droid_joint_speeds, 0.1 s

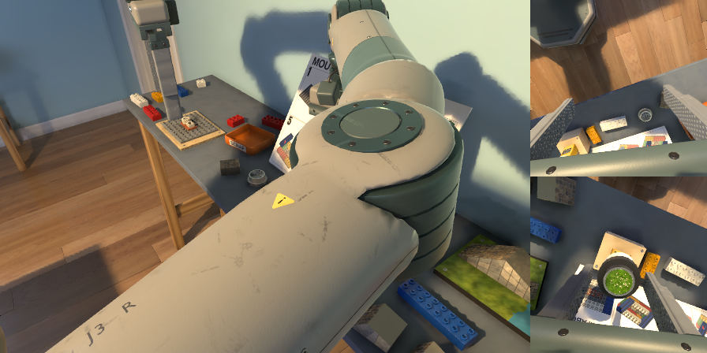R joints 98 -15 -91 49 -82 93 -141, 652 191 164, 0 -1 -100, -43 90 -1, 74. L joints -4 125 18 125 126 -80 39, 398 397 298, 0 0 -100, 0 100 0, 128. Torso joints 633. Camera 342 -256 559, 27 77 -58, 92 -38 -6

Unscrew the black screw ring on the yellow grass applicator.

[0.02, -0.01, -0.02, -0.03, 0.04, 0.00, 1.09, 0.42, 0.00, 0.00, 0.00, 0.00, 0.00, 0.00, 0.00, 0.00, 0.000]
